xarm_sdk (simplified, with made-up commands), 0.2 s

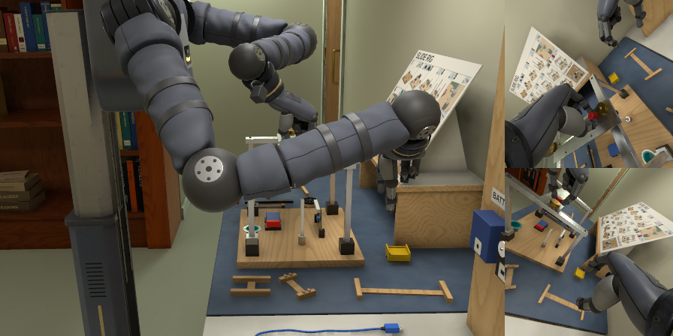R 509 -272 1033, 3 14 -99, 17 97 14, 56, tips 15 11 125, 24 82 126, 7 82 125, -10 40 66, -21 39 59. L 363 -88 1076, 1 25 -97, -100 0 -1, 4, tips 15 -33 125, 16 -60 126, 7 -44 70, -10 -41 62, -21 -39 56. Base. Camera 251 -1112 1362, 1 95 -30, 100 -2 -2
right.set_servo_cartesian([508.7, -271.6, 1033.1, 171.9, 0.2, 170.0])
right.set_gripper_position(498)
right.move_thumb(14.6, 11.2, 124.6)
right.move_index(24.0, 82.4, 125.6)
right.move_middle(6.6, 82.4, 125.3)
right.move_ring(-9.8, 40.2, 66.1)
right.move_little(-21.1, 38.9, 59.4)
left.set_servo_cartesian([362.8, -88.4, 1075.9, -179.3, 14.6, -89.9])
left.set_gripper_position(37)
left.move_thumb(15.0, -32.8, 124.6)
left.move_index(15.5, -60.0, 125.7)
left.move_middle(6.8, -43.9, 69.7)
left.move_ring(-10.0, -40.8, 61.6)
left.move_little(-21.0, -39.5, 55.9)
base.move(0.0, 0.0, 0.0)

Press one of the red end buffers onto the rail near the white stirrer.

right.set_servo_cartesian([508.5, -271.3, 1033.2, 171.9, 0.2, 170.0])
right.set_gripper_position(501)
right.move_thumb(14.7, 11.7, 124.5)
right.move_index(24.0, 82.2, 125.6)
right.move_middle(6.6, 82.1, 125.3)
right.move_ring(-9.8, 40.2, 66.3)
right.move_little(-20.9, 39.2, 58.8)
left.set_servo_cartesian([363.0, -88.7, 1077.8, -179.3, 14.5, -89.8])
left.set_gripper_position(4)
left.move_thumb(16.7, -37.6, 123.6)
left.move_index(15.8, -55.8, 124.6)
left.move_middle(6.7, -44.0, 69.9)
left.move_ring(-10.2, -40.8, 60.7)
left.move_little(-20.7, -39.4, 55.9)
base.move(0.0, -0.1, 0.0)
